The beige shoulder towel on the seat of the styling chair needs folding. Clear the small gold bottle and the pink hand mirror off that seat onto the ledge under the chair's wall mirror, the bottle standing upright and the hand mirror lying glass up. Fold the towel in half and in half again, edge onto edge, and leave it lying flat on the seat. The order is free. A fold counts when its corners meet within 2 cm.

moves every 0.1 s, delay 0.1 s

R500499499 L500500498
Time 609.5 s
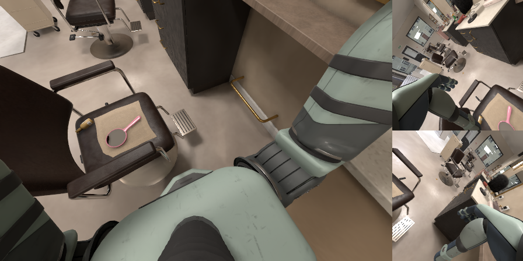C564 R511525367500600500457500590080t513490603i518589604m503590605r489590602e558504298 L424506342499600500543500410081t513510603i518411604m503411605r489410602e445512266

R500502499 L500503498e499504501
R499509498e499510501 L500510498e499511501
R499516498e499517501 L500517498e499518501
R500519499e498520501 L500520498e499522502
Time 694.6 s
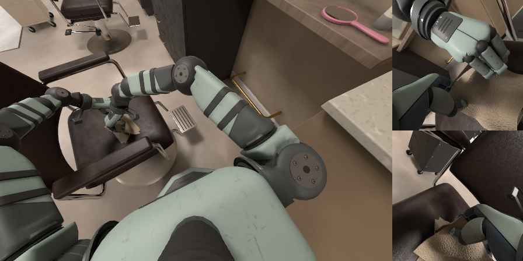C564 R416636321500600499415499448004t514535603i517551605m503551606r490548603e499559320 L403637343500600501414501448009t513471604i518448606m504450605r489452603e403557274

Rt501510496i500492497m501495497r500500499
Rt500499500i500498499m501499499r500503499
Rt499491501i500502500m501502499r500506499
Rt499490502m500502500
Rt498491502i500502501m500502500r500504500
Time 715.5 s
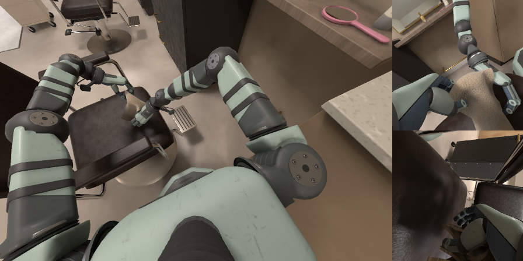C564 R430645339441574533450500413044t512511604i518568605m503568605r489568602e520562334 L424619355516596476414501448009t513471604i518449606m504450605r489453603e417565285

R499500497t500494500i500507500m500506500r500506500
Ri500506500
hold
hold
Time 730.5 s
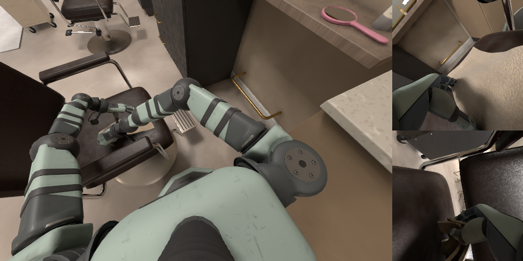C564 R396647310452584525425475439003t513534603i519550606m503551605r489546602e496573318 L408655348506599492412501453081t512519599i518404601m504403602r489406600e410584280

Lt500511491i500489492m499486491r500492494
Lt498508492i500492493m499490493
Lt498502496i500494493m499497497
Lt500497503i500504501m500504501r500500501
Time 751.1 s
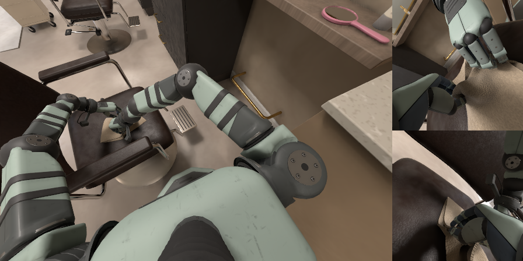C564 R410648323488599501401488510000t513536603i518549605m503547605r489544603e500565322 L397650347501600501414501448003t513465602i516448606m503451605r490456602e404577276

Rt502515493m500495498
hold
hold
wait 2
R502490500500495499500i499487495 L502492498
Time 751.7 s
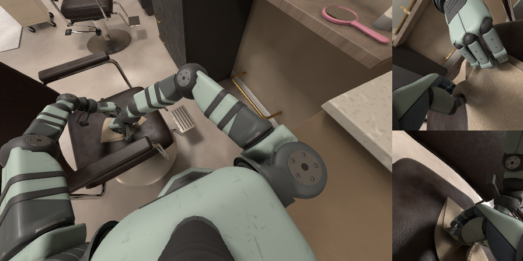C564 R410648323488599501401488510000t513536603i518549605m503547605r490543603e500565322 L397650347501600501414501448003t513465602i516448606m503451605r490456602e404577276

R502482500501490498500e503492502 L503486498
R502478500501488498500 L503483498
R502479499500488498500m501495498 L503484498
R502479500500487498500t501516493 L502483498
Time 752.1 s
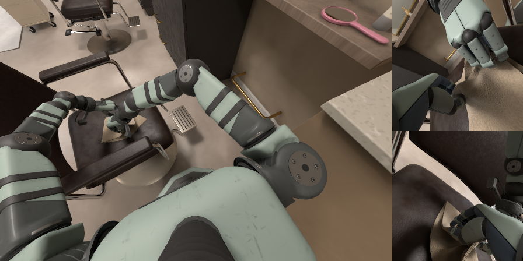C564 R410641322490600500401490496000t514536603i519548605m503547605r490543603e501560322 L398646347500600501414501448003t513465602i516448606m503451605r490456602e402570275

R502479500500487498500 L503482498
R503478499501488498500 L503481498
R503478499501488498500m500494497 L503480497
R502478499500488498500 L503479497
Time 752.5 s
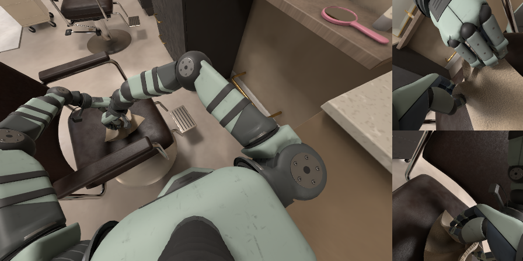C564 R411632322493600500403493478000t514536603i519548605m504546605r490542603e502555321 L399638346500600501414501448003t513465602i516448606m503451605r490456602e401563273

R502477500500487498500 L503478498
R503477500500488498500 L503478498
R503477500501488498500 L502478498
R502477499501488498500 L502478497
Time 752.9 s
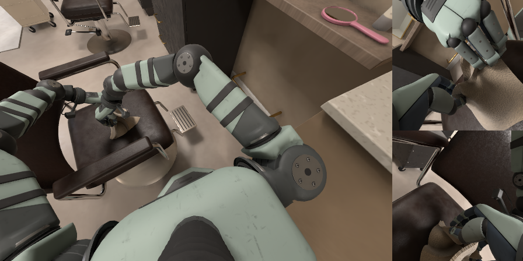C564 R412623323497600499408497460000t513536603i519548605m503546605r490542603e501550319 L399629346500600501414501448003t513465603i516448606m503451605r490456602e401555271

R502478499500488498500 L503479497
R502486499500493498500 L502486499
Ri498487495
R501500500500500500500 L501499499
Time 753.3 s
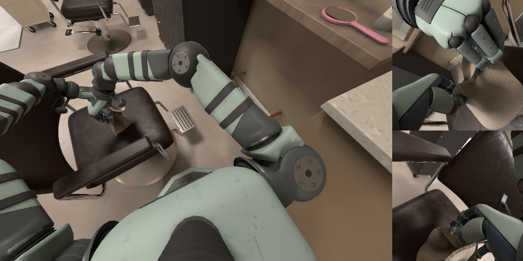C564 R412616322500600500414500448000t513536603i519548605m503546605r490542603e499549317 L399623345500600501414501448003t513465602i516448606m503451605r490456602e401552270

hold
Rr500499499
hold
L501499500
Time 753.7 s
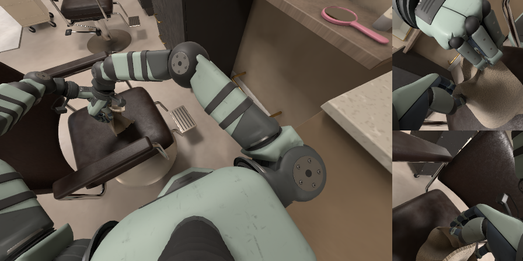C564 R412616323500600500414499448000t513536603i518548605m503546605r490542602e499549317 L400623345500600501414501448003t513465603i516448606m503451605r490456602e401551270

hold
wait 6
R502502499
R502506498t502512495i499490496m501496498r499502501
R502508498t501501499i500498499m500502500r499507501
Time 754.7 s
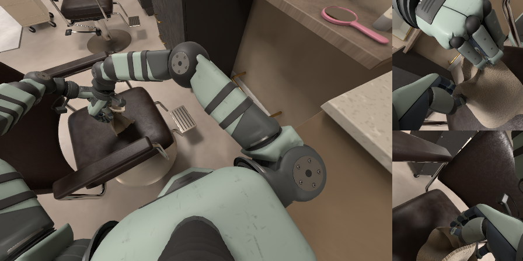C564 R412617322500600500414499448000t513536603i518548605m503546605r490541602e499549317 L400623345500600501414501448003t513465603i516448606m503451605r490456602e401551270

R502507498t500495501i500501500r500507500
R502507499t500490501i500504500m500506500r500508500
R502507499t500493502i500502500m500503500r500504500
R501507498t500493501i500504500m500505501r500505500
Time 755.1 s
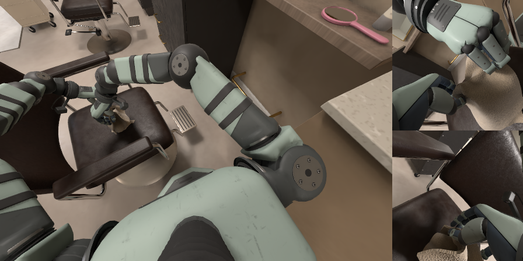C564 R413621322500600499414499448008t513529604i517550605m503550605r489550602e499551318 L400623345500600501414501448003t513465603i516448606m503451605r490456602e401551270

R502507497t500498500i500502500m500502500r500503500
R507505493t500496500i500505500m500504500r500505500
R513503489t500499500i500501500m500501500r500501500 L501498499
R519500488t500497500i500503500m500503500r500504500 L502494499
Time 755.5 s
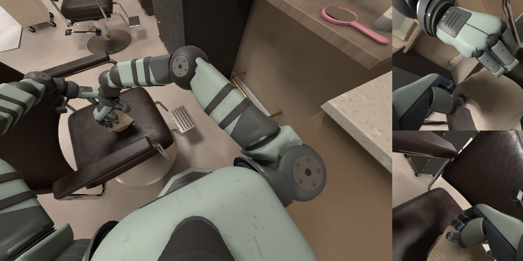C564 R415624320500600499414499448017t513525605i518554605m503554605r489554602e501550319 L400623345500600501414501448003t513465603i516448606m503451605r490456602e401551270

R523498491t500494500i500506500m500506500r500506500 L503490498
R527493501t500491500i500509500m500509500r500509500 L503488498
R530489510t500489500i500511500m500511500r500511500e525489513 L503488498
R531487515t500489500i500511500m500511500r500511500 L503489498
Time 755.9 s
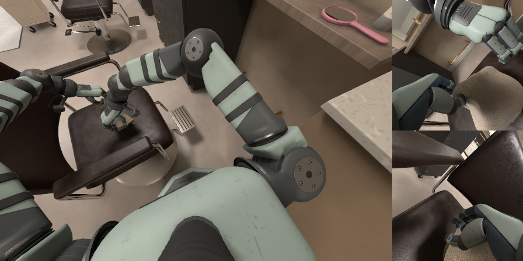C564 R424622319499600500414499448031t512518605i518561605m503561605r489562602e510543324 L400619345500600501414501448003t513465603i516448606m503451605r490456602e401548269

R531486516t500488500i500511500m500511500r500511500 L503488499
R530486515t500488500i500511500m500511500r500511500 L503488499
R529487515t500489500i500510500m500511500r500511500 L503489498
R519492509i500507500m500507500 L503493498
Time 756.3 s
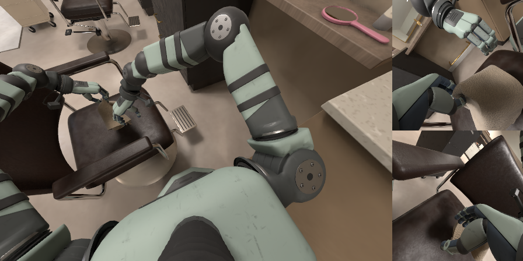C564 R437616325499600500414499448059t512504605i518575606m503575605r489576602e522537327 L401614345500600501414501448003t513465603i516448606m503451605r490456602e401545268

hold
hold
hold
hold
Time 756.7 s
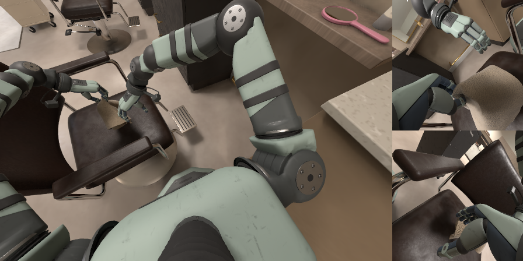C564 R440615327500600499414499448070t512498605i518581606m503580605r489581602e524536327 L401613344500600501414501448003t513465603i516448606m503451605r490456602e401545268

hold
L501499500
hold
hold
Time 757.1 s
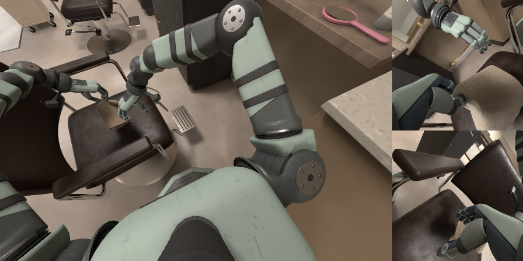C564 R440615327500600499414499448070t512498605i518581606m503580605r489581602e523536327 L401613345500600501414501448003t513465603i516448606m503451605r490456602e401545268

hold
hold
hold
hold
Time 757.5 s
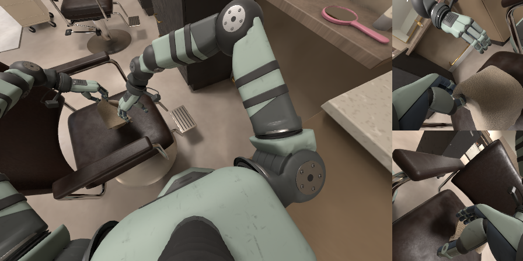C564 R440615327500600499414499448070t512498605i518581606m503580605r489581602e523536327 L401613345500600501414501448003t513465603i516448606m503451605r490456602e401545268

hold
hold
hold
hold
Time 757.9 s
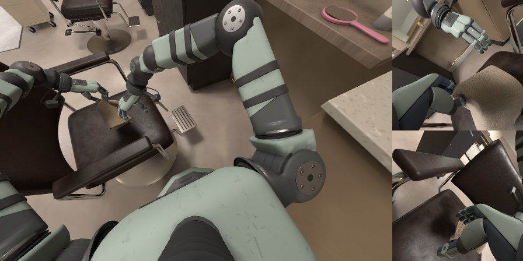C564 R440615327500600499414499448070t512498605i518581606m503580605r489581602e523536327 L401613345500600501414501448003t513465603i516448606m503451605r490456602e401545268

hold
hold
hold
hold
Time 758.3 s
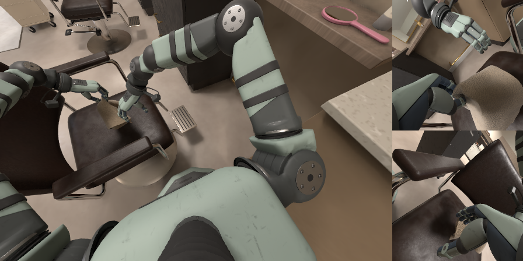C564 R440615327500600499414499448070t512498605i518581606m503580605r489581602e523536327 L401613345500600501414501448003t513465603i516448606m503451605r490456602e401545268

hold
hold
hold
hold
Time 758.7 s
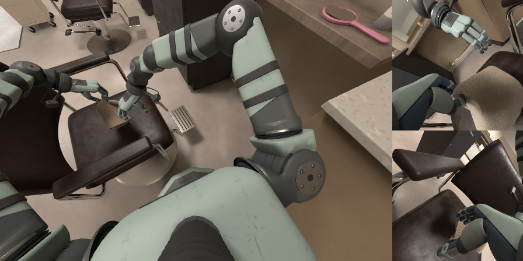C564 R440615327500600499414499448070t512498605i518581606m503580605r489581602e523536327 L401613345500600501414501448003t513465603i516448606m503451605r490456602e401545268

hold
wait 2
R514498508t500496500i500504500m500505500r500504500 L509498491
R526496517t500492499i500508499m500508500r500508500 L517497482e496482485
R532494520t500490497i500510497m500511498r500510498 L521496477e496479482
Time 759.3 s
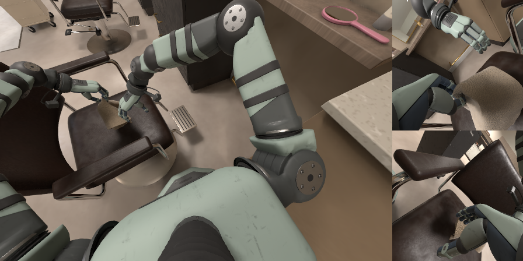C564 R445615331500600500414499448078t512494605i518585605m503585605r489585603e528535328 L404613341500600501415501448003t513465603i516448606m503451605r490456602e401540264

R532495520t501490496i500510496m500511497r500511496 L521497477
R531496520t500492496 L519499478
R529497519 L519499477
R518497511t500498499i500505497 L520498477
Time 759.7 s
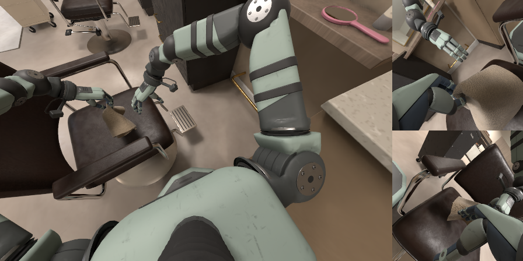C564 R458613339499600500414499448080t513484600i518592603m503595603r489596599e538533330 L412613331500600501415500448003t513465603i516448606m503451605r490456602e400532257

R507498503 L519497479
Ri500504498 L511498487
L503500496
Ri500503498 L499506502
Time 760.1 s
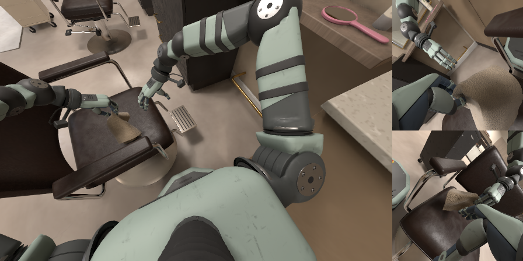C564 R460613341499600500414499448080t513484600i517593603m503595603r489596599e539533330 L417612326500600501415500448003t513465603i516448606m503451605r490456602e401528253

Ri500503498 L497512506
L495514509
L493512512
L492510513
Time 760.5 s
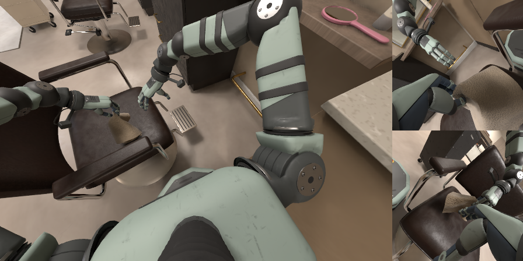C564 R460613340500600500414499448080t513484600i517593603m503595603r489596599e539533330 L415618330500600500414500448003t513465603i516448606m503451605r490456602e400533258

L491509514
L491508514
L491509515
L492509515
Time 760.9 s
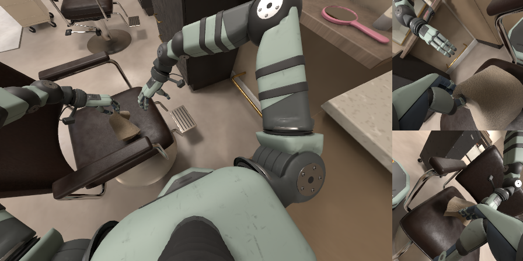C564 R460613340500600500414499448080t513484600i517593603m503595603r489596599e539533330 L411622336500600500414500448003t513465603i516448606m503451605r490456602e400539263

L492510514
L491510513
L491510513
L492510513
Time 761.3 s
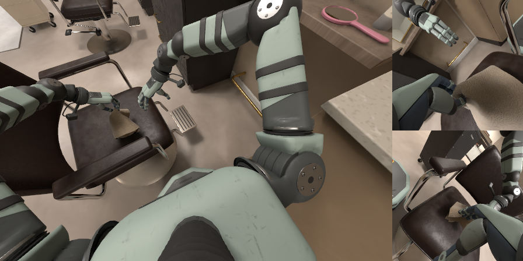C564 R460613340500600500414499448080t513484600i517593603m503595603r489596599e539533330 L408626342500600500414501448003t513465603i516448606m503451605r490456602e401548269

L493511512
L493511511
L494511510
L494512510
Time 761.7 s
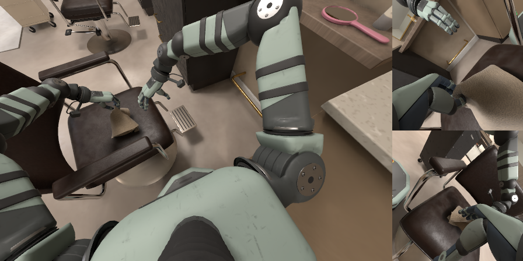C564 R460613340500600500414499448080t513484600i517593603m503595603r489596599e539533330 L404631347500600500414501448003t513465603i516448606m503451605r490456602e402557273

L494511509
L497507505
hold
hold
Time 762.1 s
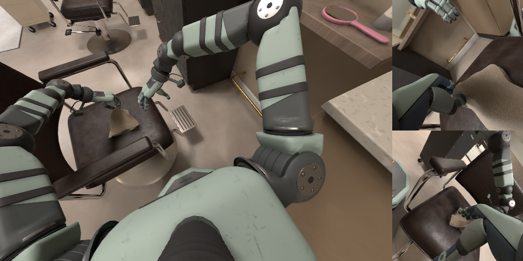C564 R460613340500600500414499448080t513484600i517593603m503595603r489596599e539533330 L402635350501600500414501448003t513465603i516448606m503451605r490456602e403563275

hold
L500499499
hold
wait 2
R490498493500500504500t500504502i500498501m500496502r500497502 L501487499
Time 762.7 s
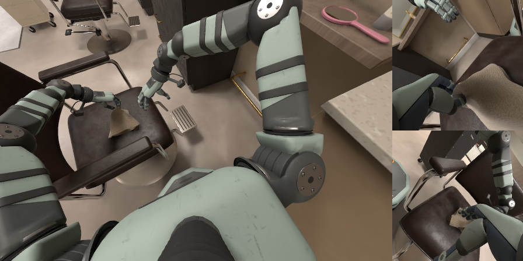C564 R460613340500600500414499448080t513484600i517593603m503595603r489596599e539533330 L402635350500600501414501448003t513465602i516448606m503451605r490456602e403563275

R478497485500500508500t500504501i500496501m500498500r500495503e496509505 L502476498
R474497481500500509500t500510503i500493503m500496501 L502470498
R474497482500500509500t500502501i501500500m500498501r500498501 L502471497
R474497482500500510500t500501500i500499500m500499500r500499500 L501471498
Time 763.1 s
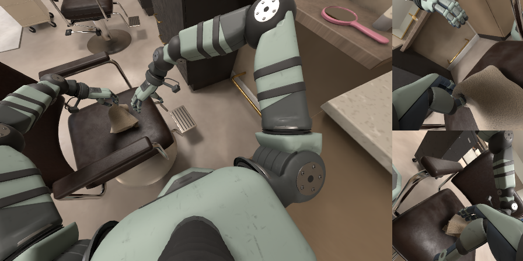C564 R450612335489599499415491448080t513490602i517587605m503592603r489592601e537536331 L403626350500600501414501448003t513465603i516448606m503451605r490456602e403555273

R474497482500500510500t500510502i500495501m500496501 L501471498
R474497482500500510500t500499500i500502499m500499500 L502471498
R475497482500500512500i500504499m500500501 L502470497
R481496485500500515500 L502469497
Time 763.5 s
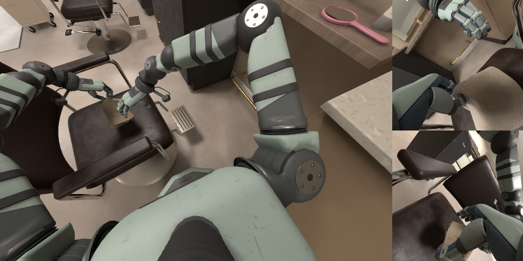C564 R438611327475597499417478448080t513493604i518587604m503590604r489591601e533540332 L403614350500600501414501448003t513465603i516448606m503451605r490456602e403548271

R487495490500500517500 L502469498
R491495493500500517500 L502470498
R493495495500500518500 L502470498
R495495495500500518500e511527510 L502469497
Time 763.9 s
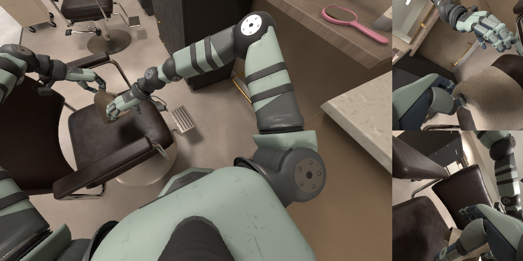C564 R432609323452588499425458448080t513489603i518590604m503591605r489591601e536547335 L403601349500600501415501448003t513465603i516448606m503451605r490456602e404542269

R496495496500500518500e510528509 L502469497
R497495497500500518500 L502470498
R497495497500500518500 L502470498
R497495497500500518500 L502470498
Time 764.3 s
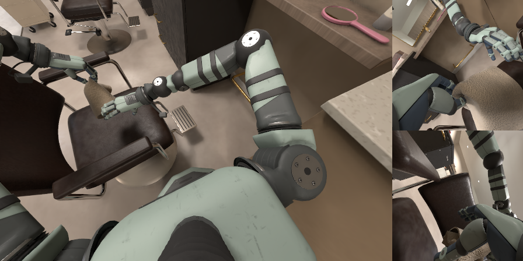C564 R429606321430572499439440449080t513489603i518590604m503591605r489591601e540558339 L404588348500600501415501448003t513465603i516448606m503451605r490456602e405537267

R497495497500500518500 L502469497
R497495498500500517500 L502470497
R497496498500500518500 L502471498
R497496497500499518500 L501482498
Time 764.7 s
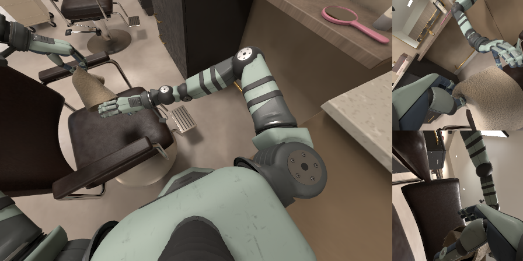C564 R427603321414551498457426449080t513489603i518590604m503591605r489591601e540570340 L404575348500600501415501448003t513465603i516448606m503451605r490456602e407534267

R497496497500500518500
R497496497500500518500
R497496497500500518500
R496496497500500517500
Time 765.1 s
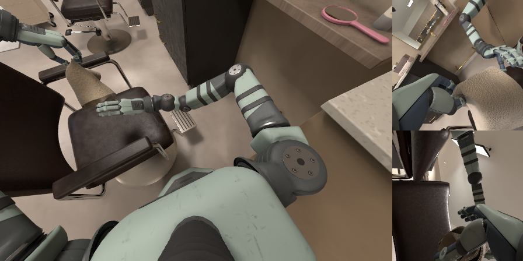C564 R425601320404526498478417449080t513489603i518590604m503591605r489591601e536583338 L404572347500600501415501448003t513465603i516448606m503451605r490456602e408534267

R496496497500500517500
R496495497499500518500
R497496498499500517500
R498497498500500511500
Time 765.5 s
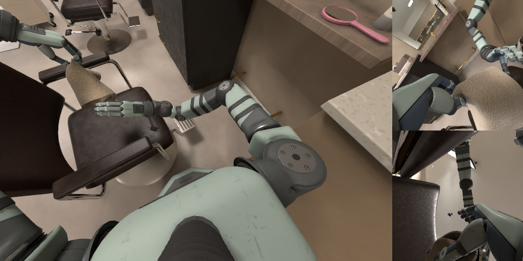C564 R423598319400501498501413450080t513489603i518590604m503591605r489591601e529596332 L404572347500600501415501448003t513465603i516448606m503451605r490456602e408534267

hold
hold
hold
hold
